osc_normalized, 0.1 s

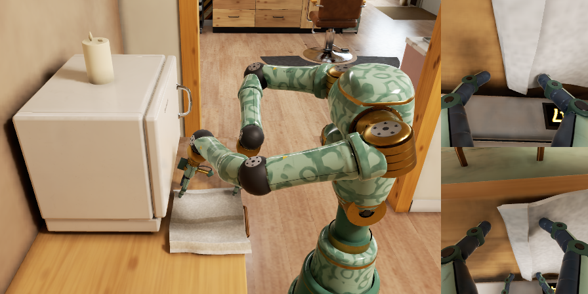R 338 -80 898, 26 0 -97, 0 100 1, 42, tips 0 -27 96, 0 27 97. L 491 -69 898, 37 0 -93, 0 100 0, 42, tips 0 27 96, 0 -26 97. Camera 379 851 1603, 0 -85 -52, -100 0 0

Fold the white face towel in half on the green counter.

[-0.001, 0.001, -0.004, 0.000, 0.000, 0.000, -0.02, 0.000, 0.000, 0.000, 0.000, 0.000, 0.000, 0.002, -0.002, -0.005, 0.000, 0.000, 0.000, -0.02, 0.000, 0.000, 0.000, 0.000, 0.000, 0.000]
